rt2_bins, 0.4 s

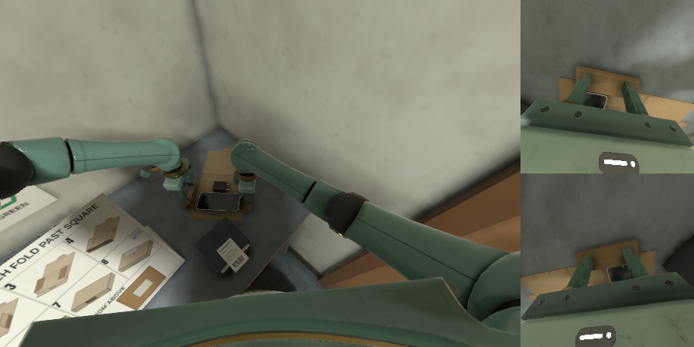R 466 1 836, 0 0 -100, -99 14 0, 56. L 498 226 835, 0 0 -100, 99 -14 0, 56. Base. Head -5 54. Camera 118 -7 1432, 59 -5 -81, -9 -100 0

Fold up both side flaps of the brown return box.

0 125 103 129 105 132 130 125 134 151 128 151 124 128 125 128 128 128 128 128
